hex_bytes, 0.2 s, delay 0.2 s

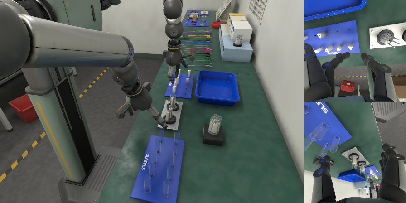R -28 464 561, 24 93 28, -75 0 66, 126, tips 0 -75 145, 23 74 147, 0 74 147, -23 74 147. L 95 454 834, 5 100 8, -46 9 -88, 26, tips 0 23 145, 23 -102 130, 0 -21 147, -23 -102 130. Base. Camera 568, -2 58 81, 100 3 0

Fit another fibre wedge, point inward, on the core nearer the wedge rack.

8008008008008008000008008008008008008008008008008008008007B962F8577F57E36ABC9D800800800800800800800800800800800800800800800
